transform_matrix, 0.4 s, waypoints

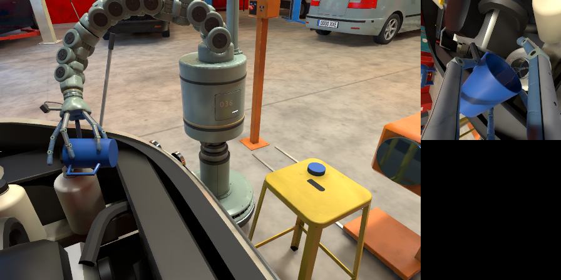R 188 -585 796, 70 -10 -71, -56 53 -63, 115, tips 0 -45 198, 95 -31 192, 34 47 199, -52 71 194, -79 -26 194. Camera 1031 -540 1271, -77 39 -51, 46 89 -2
matrix: -0.443 -0.565 0.696 0.188 -0.839 0.534 -0.101 -0.585 -0.315 -0.629 -0.711 0.796; gripper: 0.115; thumb: 0.000 -0.045 0.198; index: 0.095 -0.031 0.192; middle: 0.034 0.047 0.199; ring: -0.052 0.071 0.194; little: -0.079 -0.026 0.194

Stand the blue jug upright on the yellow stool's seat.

matrix: -0.436 -0.556 0.708 0.186 -0.828 0.555 -0.074 -0.587 -0.352 -0.619 -0.702 0.798; gripper: 0.101; thumb: 0.000 -0.022 0.194; middle: 0.023 0.031 0.198; ring: -0.041 0.056 0.197; little: -0.074 -0.021 0.196
